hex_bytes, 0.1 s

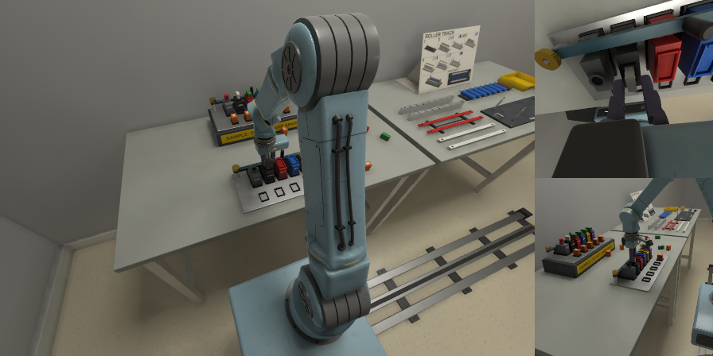R -8 520 512, 0 100 0, 94 0 35, 22. Base. Head -20 50. Camera 616, 0 77 64, 100 0 0

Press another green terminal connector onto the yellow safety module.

7F485D7457FF8017D6B27800800800800800
